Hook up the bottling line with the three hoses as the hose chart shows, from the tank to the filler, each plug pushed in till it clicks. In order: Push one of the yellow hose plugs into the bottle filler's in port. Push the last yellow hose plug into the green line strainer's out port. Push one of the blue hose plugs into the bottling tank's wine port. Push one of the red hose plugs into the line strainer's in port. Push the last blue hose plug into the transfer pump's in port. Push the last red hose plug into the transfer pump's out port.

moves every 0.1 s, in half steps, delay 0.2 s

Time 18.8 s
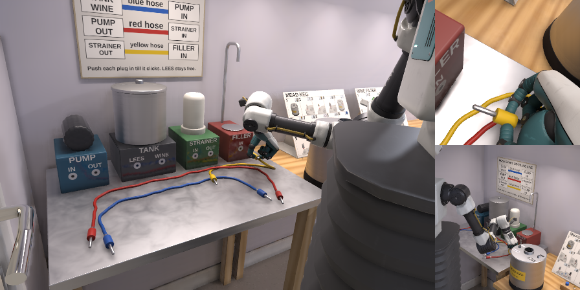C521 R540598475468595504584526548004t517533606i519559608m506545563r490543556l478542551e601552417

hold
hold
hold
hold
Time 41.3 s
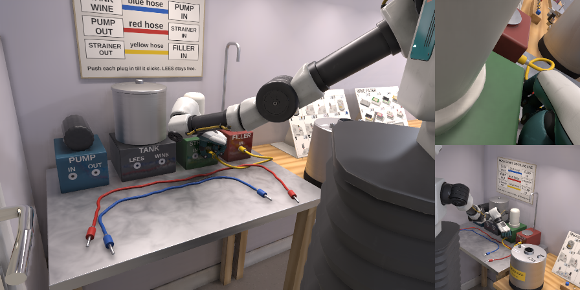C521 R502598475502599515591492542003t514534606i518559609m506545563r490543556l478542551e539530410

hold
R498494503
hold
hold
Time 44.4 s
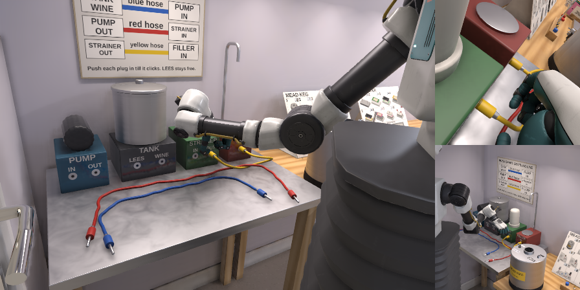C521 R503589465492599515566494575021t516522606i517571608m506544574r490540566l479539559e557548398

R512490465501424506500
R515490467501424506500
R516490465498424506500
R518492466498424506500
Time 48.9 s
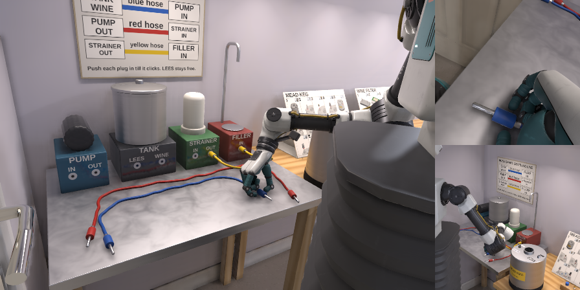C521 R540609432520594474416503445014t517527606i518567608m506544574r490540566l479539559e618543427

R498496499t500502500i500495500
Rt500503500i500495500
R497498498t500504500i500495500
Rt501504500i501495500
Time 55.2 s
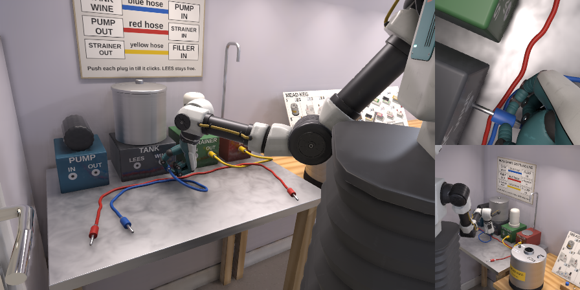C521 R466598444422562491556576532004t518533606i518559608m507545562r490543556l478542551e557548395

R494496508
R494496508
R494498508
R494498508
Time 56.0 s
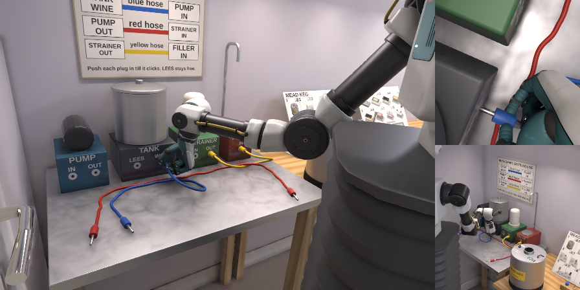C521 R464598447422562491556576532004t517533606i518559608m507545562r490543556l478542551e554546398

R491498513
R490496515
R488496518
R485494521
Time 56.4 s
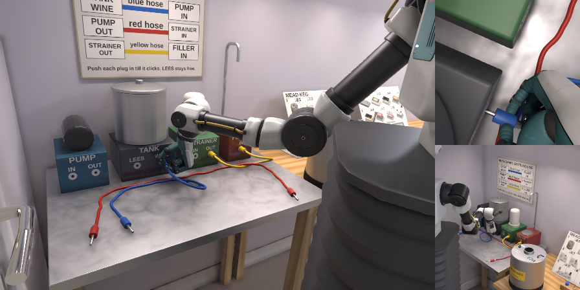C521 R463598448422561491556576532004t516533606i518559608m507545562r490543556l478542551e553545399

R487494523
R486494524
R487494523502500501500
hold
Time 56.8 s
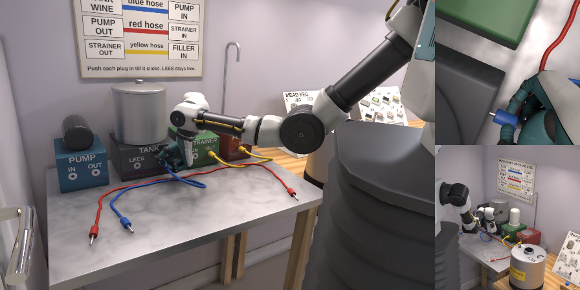C521 R462597451422562491556576532004t516533606i518559608m507545562r490543556l478542551e551544401

R494494508502502501500
R497494505
R500494500
R501494498
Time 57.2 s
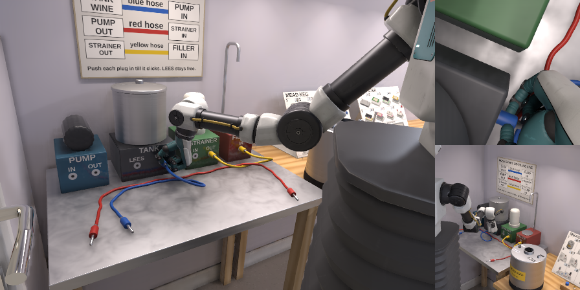C521 R462597451421561492557576531004t516533606i518559608m507545562r490543556l478542551e551544401

R502494497502500501500
hold
R499494502
R498494503
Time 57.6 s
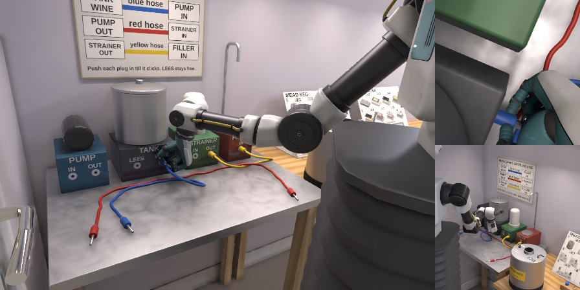C521 R462597451421561493556576531004t517533606i518559608m507545562r490543556l478542551e552544400

hold
R498494503
hold
R498494503
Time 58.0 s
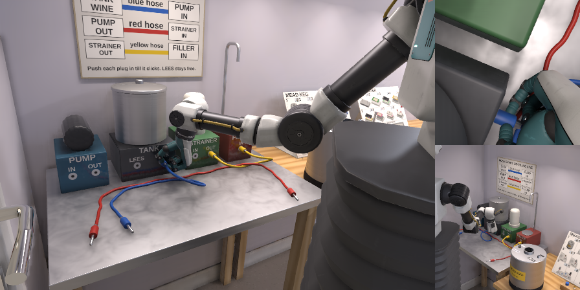C521 R462597451421561493556576531004t517533606i518559608m507545562r490543556l478542551e552544401

R501496498500500500500
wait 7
Rt503519490i504480487
Rt501509496i502490495
Rt500499500i500499500
R501496498t500497500i499502500
Rt500495501i499504499
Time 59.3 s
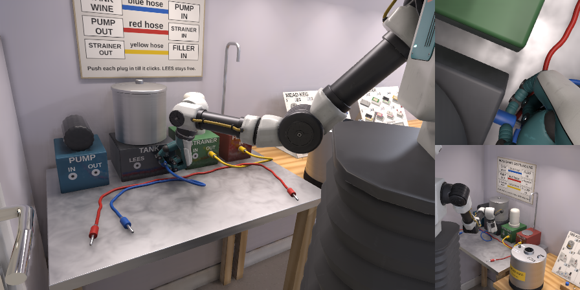C521 R462597451421561493557576531006t517532607i518560609m507545562r490543556l478542551e552544400

Rt499489500i499512499m500499503r500498502l500499502
Rt499489500i498512499m500498507r500499504
Rt500495499i499507500m500499509r500498507l501498505
Rm500499507l500499504
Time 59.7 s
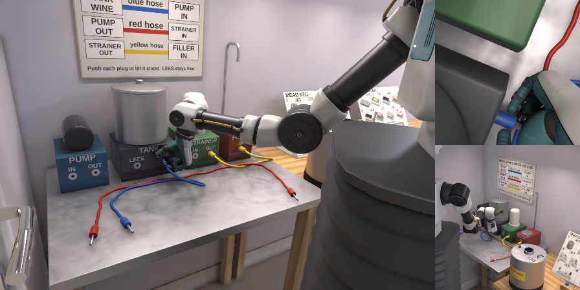C521 R462597451421561493557576531020t516522607i517570608m507544566r490542558l478541553e552544400

R508490496i500499500m500500505r500500504l500500503
R517482497t500501500r500500502l500500502
R534476496503490499500r500500502
R547472491505474496500l501500501
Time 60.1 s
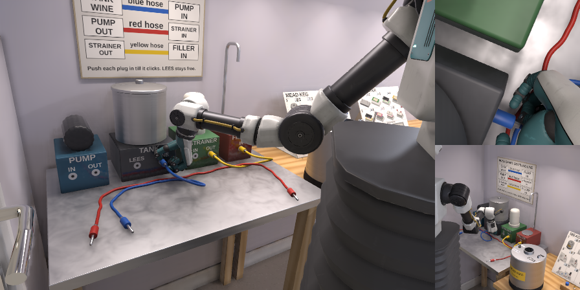C521 R464595451421561492556576532021t517522606i517572608m507543574r490541564l478540557e553545400

R556474489507454493500r500500502l501500501
R553476490510436490500r500499501
R551482493512426489500r500499501l500499501
R548484494514424490500
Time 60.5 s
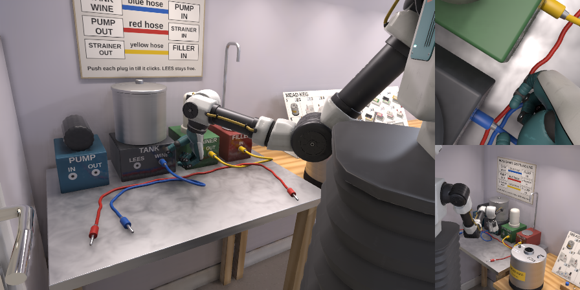C521 R475591449431566471546571553020t517522606i517572608m507543574r490541566l479540558e562550402

R551490496516422491500l500499501
R552492494516424494500
R556494492518424495500
R561492493518422498500
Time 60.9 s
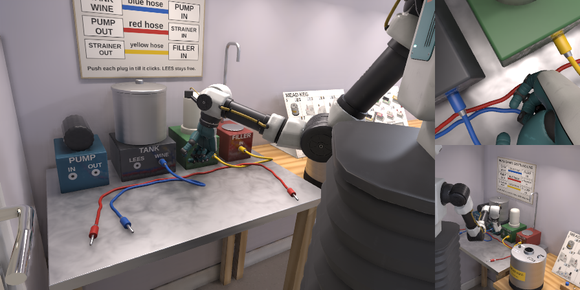C521 R484590447453573450520563575020t516522606i517572608m507543574r490540566l478539559e569551407

R565492493517424500500
R571496492515424503500
R575498493515424506500
R579498494516424508500
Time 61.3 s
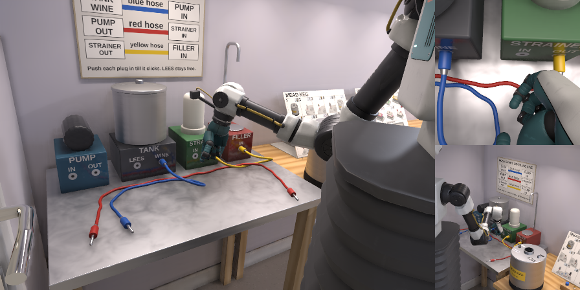C521 R500590445485580442473553580020t516522606i517572608m507543574r490540566l478539559e581553411

R582498493515424510500
R582500490512424511500
R580500489511426512500
R577500490510426514500
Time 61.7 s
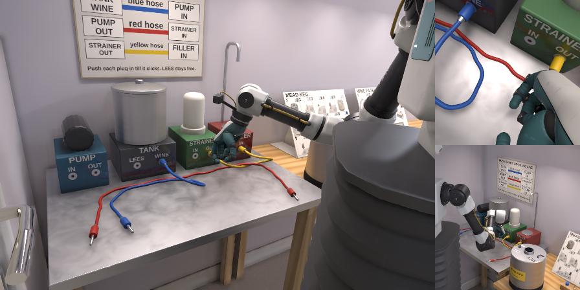C521 R516591444508586449432542560020t516522606i517572608m507543574r490540566l478539559e600551419

R577502490507426514500
R577504490504426515500
R576506491503428517500
R578506492500426517500
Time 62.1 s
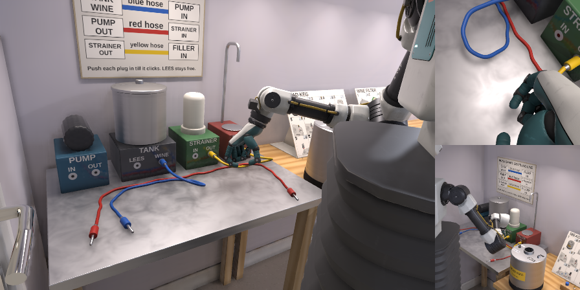C521 R532592443522590462407532521020t516522606i517572608m507543574r490540566l478539559e619540431

R578508492499426516500
R579508491497430515500
R576512491497440515500
R571516492496456509500
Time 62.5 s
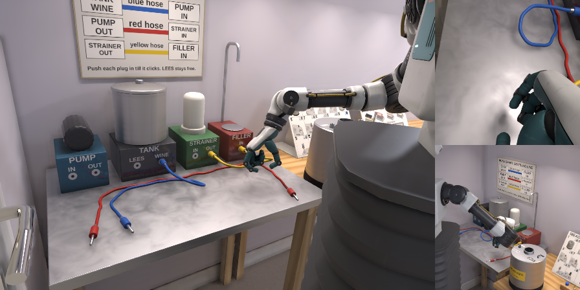C521 R549594441528593475406521474020t516522606i517572608m507543574r490540566l478539559e630521443

R557520495497474505500
R539522495
R521516497
hold
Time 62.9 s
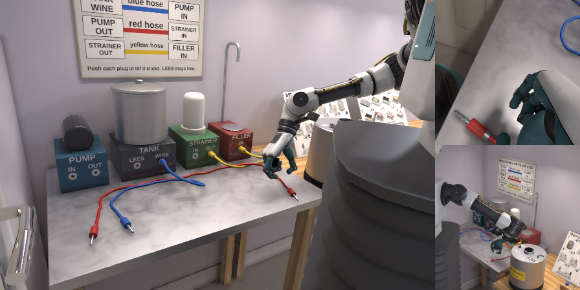C521 R558598440528593478411517458020t516522606i517572608m507543574r490540566l478539559e633510448

hold
R498498499
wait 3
R497498498
hold
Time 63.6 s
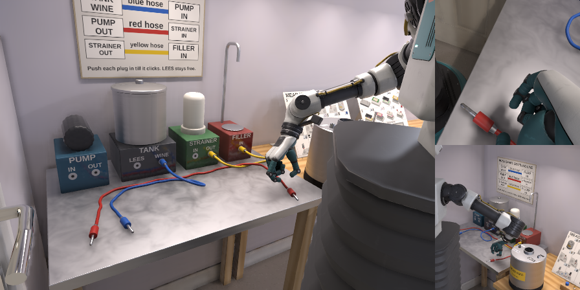C521 R559599440528593478411517459020t516522606i517572608m507543574r490540566l478539559e634510447

hold
R499498497502500501500
R504498491508498503500
R510500482515496506500
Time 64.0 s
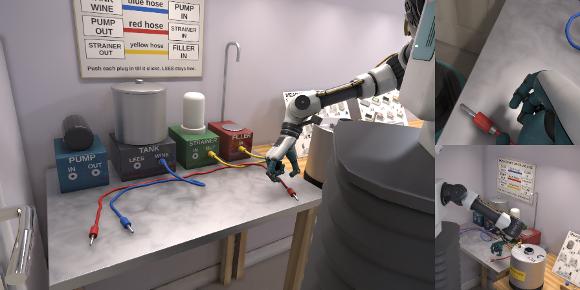C521 R559599440528593478411517459020t516522606i517572608m507543574r490540566l478539559e634511447

R513512477520494509500
R515524479524494511500
R514534483516496508500
R512536489
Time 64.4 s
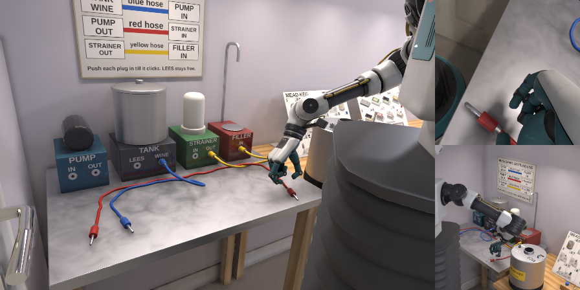C521 R561601438525596488411518458020t516522606i517572608m507543574r490540566l478539559e638509445

R508530496
R504520498
hold
hold
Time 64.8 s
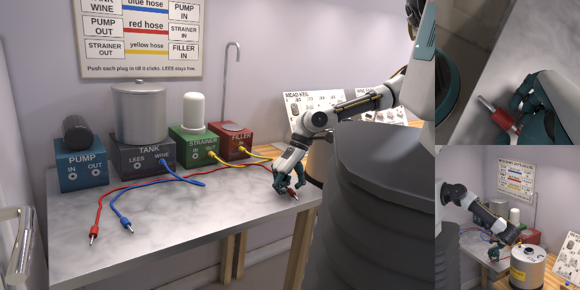C521 R564608436522597494411517458020t516522606i517572608m507543574r490540566l478539559e641518438

hold
hold
hold
hold
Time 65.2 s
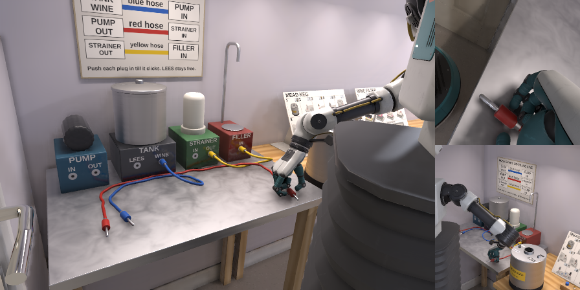C521 R564608436522597494411517457020t516522606i517571607m507543574r490540566l478539559e642518438

R499500502t501505500i501496501
hold
Ri501495500
Rt500502500i500495500
Ri500495500
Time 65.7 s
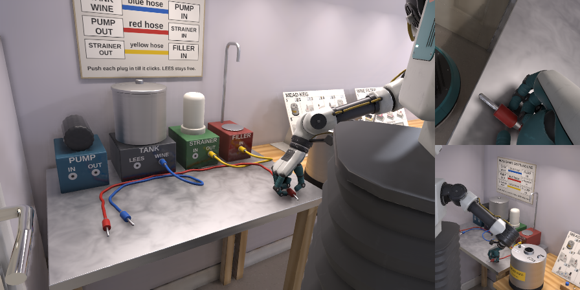C521 R564608437522597494411517458014t517527606i518567608m507543574r490540566l478539559e641518438

Rt500502500i500496501
Rt500503500i500495500
Rt500504500i500495500
Rt500504500i500495500
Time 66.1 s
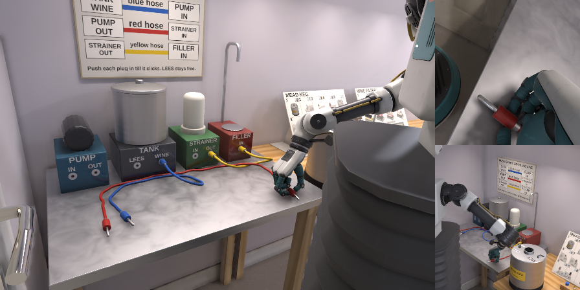C521 R564608437522597494411517458008t517529607i518561608m507543574r490540566l478539559e641518438

Rt501503498i501496498
Rt501511494i502490493m500500498r500500497l501501498
Rt502518490i504484489m500500497
Rt502519490i504483489m500500497r500500497l501500497
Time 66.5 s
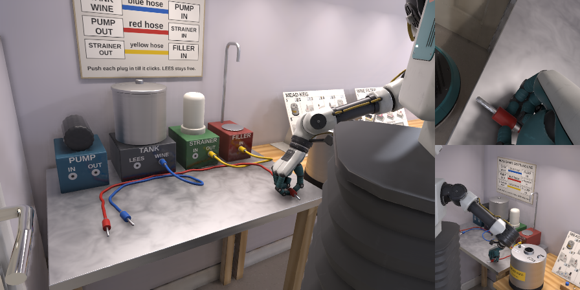C521 R564608437522597494411517458005t518531606i518559608m507543573r490540565l479539559e641518438

R498496499t502519490i504481489m500500497r500500497l500500498
R498486499m500500497r500500497l500500498
R493474500501502498500i504481488m500500497r500500497l500500498
R482462502501506498500m500500497r500500497l501501498
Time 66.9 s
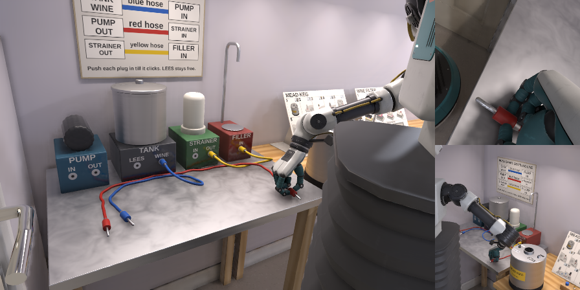C521 R564608437522597494411517458003t518533606i518559608m507543570r490540562l479539556e641517439

R468456505501514498500
R456456508501528498500m500500497r500501497l500501498
R447460510501544498500
R441464513502560497500
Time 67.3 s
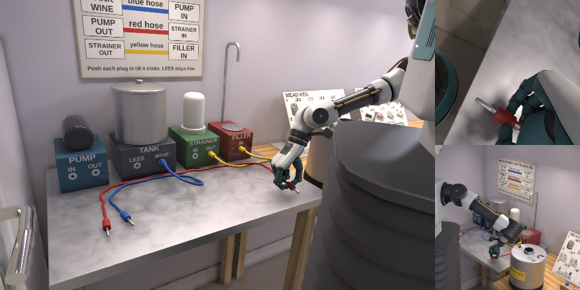C521 R559600438522597492408519467003t518533606i519559608m507543566r490540558l479540553e639510444

R438468513503570495500m500501498r499501499l500501498
R436472512503576495500
R432476512502578497500
R428480509501576496500m500501499r500502499
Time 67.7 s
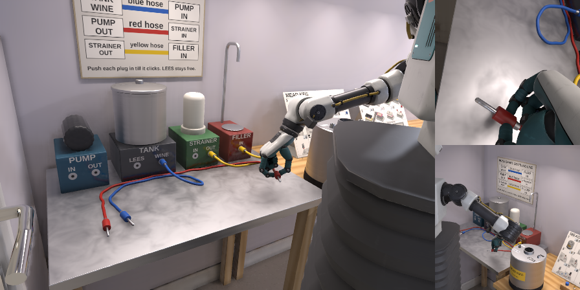C521 R547594441520597484403522510004t517533606i519559608m507544563r490541557l478541551e638522437

R427484511501576496500
R426488510501578496500
R426492510499578494500
R429494505498576496500
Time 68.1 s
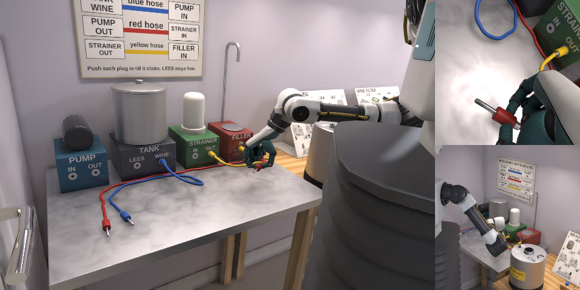C521 R535591443512596476418523552004t517533606i519559608m507545562r490543556l478542551e624546419

R433498505499576497500
R439500507498578499500
R444500508498578499500
R448502506500578500500
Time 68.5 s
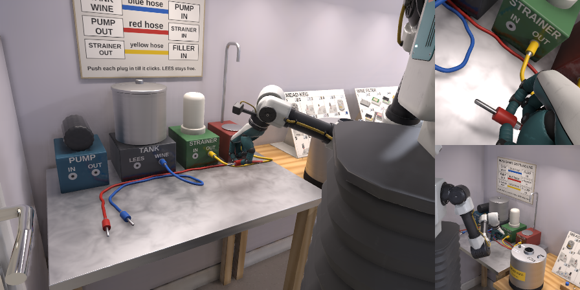C521 R519590445498596471461526589004t517533606i519559608m507545562r490543556l478542551e601557403

R450504502500578500500
R457506500502578501500
R463504501502580501500
R470506501503578502500
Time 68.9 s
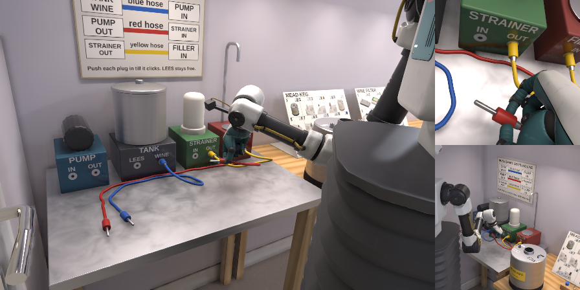C521 R509591447482595476512527596004t517533606i519559608m507545562r490543556l478542551e582558394

R473506504502578504500
R476510503503578502500
R477510506503576502500
R479512505503566502500
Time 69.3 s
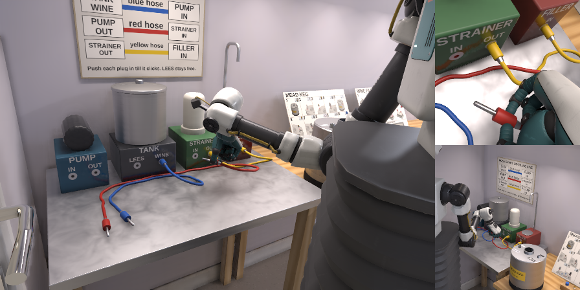C521 R503593448471595490559526576004t516533606i519559608m507545562r490543556l478542551e570555392

R482514505503554502500t504518490i504480486
R487516508502534501500
R489516512500516500500
R495510511
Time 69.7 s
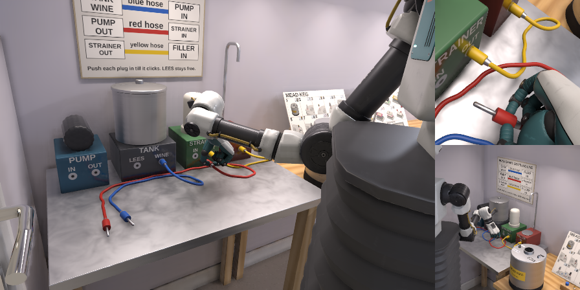C521 R499597450469595503583526550004t516533606i519559608m507545562r490543556l478542551e561551393

hold
hold
hold
hold
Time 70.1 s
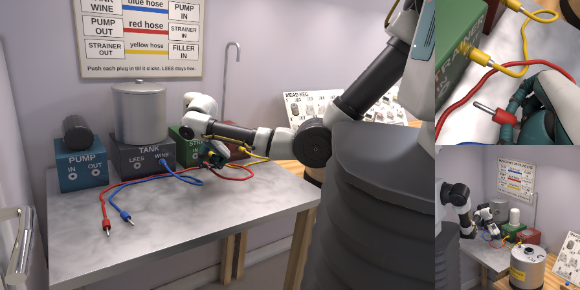C521 R498598452469595503584526549004t516533606i519559608m507545562r490543556l478542551e560550395

hold
R502496497
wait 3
R494494505498502499500
R487492513497504498500
R480492523497504498500
R480494525495504497500
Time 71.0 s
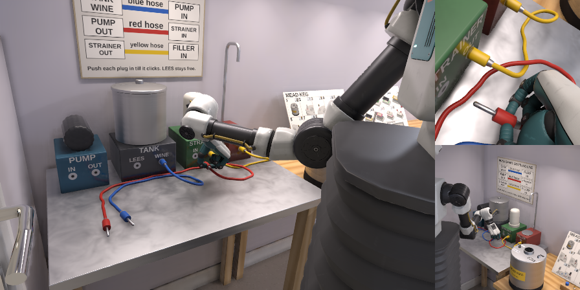C521 R497598453469595503584526548004t516533606i519559608m507545562r490543556l478542551e558549396

R485494521
R491494513
Rt505518490
R498494499
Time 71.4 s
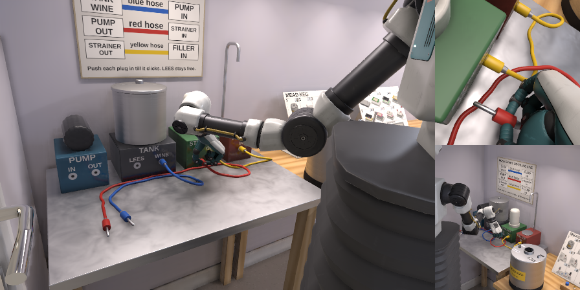C521 R494598458471596501585525545004t517533606i519559608m507545562r490543556l478542551e553545400

hold
hold
hold
hold
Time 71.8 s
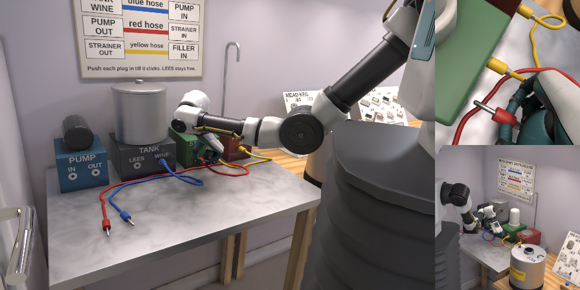C521 R494598458471596501585526546004t518533606i519559608m507545562r490543556l478542551e553545401

hold
R500496500t502519489i504481487
R496496502
R494496505
R493496507
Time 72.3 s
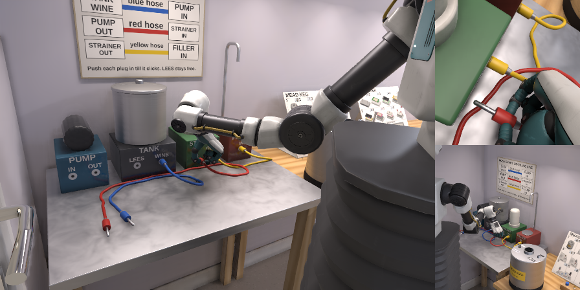C521 R493598458471596501585526546004t517533606i518559608m507545562r490543556l478542551e552544401

R494496508
R496496509
R499498509
R499498509
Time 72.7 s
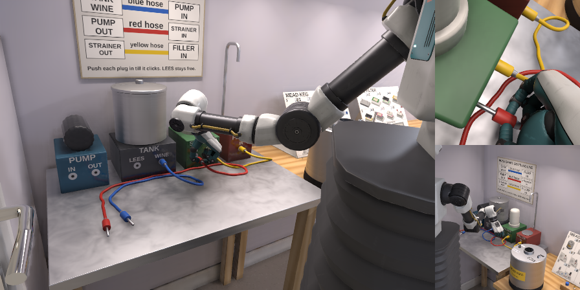C521 R492598460471596501585525545004t517533606i518559608m507545562r490543556l478542551e551543402

R497498508
R494496508
R494496508
R495496511
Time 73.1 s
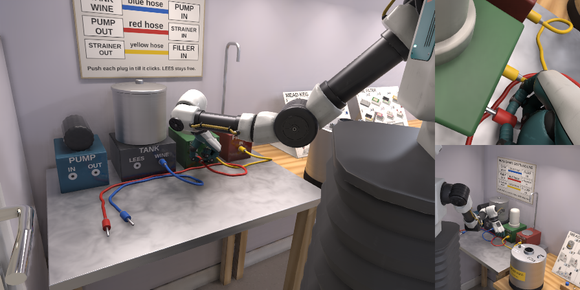C521 R491598462471596501585525545004t517533606i518559608m507545562r490543556l478542551e549541404

R494496513
R491496513
R492494512
R491494513
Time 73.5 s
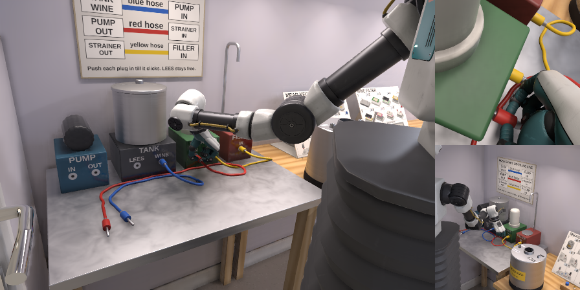C521 R490598464471596501585525545004t516534606i518559608m507545562r490543556l478542551e548540405

R490496515
R488494518
R486494520
R486496520502500501500
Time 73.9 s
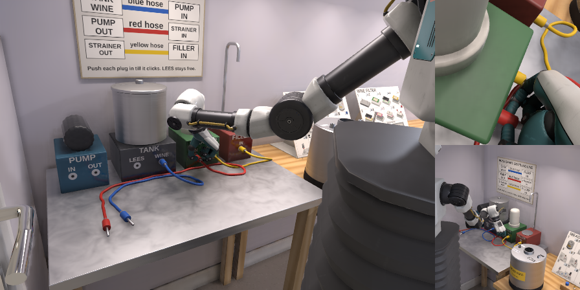C521 R490598465471596501585525545004t515534605i518559608m507545562r490543556l478542551e546538406

R488496518
R491494513
R495494507
R498494503502500501500
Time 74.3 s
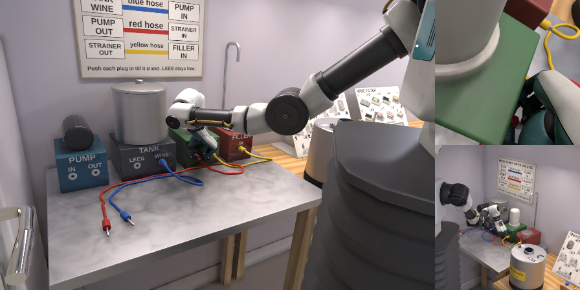C521 R489598467471596501586525545004t514534605i518560608m507545562r490543556l478542551e545536407

R499494497502500501500
R501494496
R502494494
hold
